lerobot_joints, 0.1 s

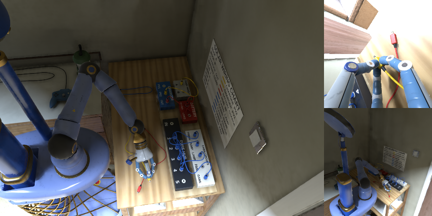R joints -72 69 -64 133 -140 -21 65, 406 -86 841, 14 -70 -70, -14 69 -71, 5, tips 0 -6 143, 13 4 146, -11 4 146. Torso joints 528. Base. Camera 350 -536 2098, 12 55 -83, 99 -15 4
{"j1.pos": -72.0, "j2.pos": 68.9, "j3.pos": -63.9, "j4.pos": 132.8, "j5.pos": -139.7, "j6.pos": -20.9, "j7.pos": 65.0, "grip.pos": 4, "thumb_x.pos": 0.0, "thumb_y.pos": -6.1, "thumb_z.pos": 143.2, "index_x.pos": 13.3, "index_y.pos": 4.1, "index_z.pos": 146.0, "middle_x.pos": -11.1, "middle_y.pos": 3.7, "middle_z.pos": 146.0, "t1.pos": 527.6, "forward.pos": 0.0, "left.pos": 0.0, "turn_left.pos": 0.0}

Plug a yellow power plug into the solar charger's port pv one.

{"j1.pos": -72.5, "j2.pos": 68.9, "j3.pos": -64.1, "j4.pos": 132.7, "j5.pos": -139.8, "j6.pos": -21.2, "j7.pos": 65.1, "grip.pos": 0, "thumb_x.pos": 0.0, "thumb_y.pos": 1.5, "thumb_z.pos": 139.0, "index_x.pos": -5.2, "index_y.pos": -2.9, "index_z.pos": 135.5, "middle_x.pos": 7.5, "middle_y.pos": -4.3, "middle_z.pos": 134.5, "t1.pos": 527.6, "forward.pos": 0.0, "left.pos": 0.0, "turn_left.pos": 0.0}
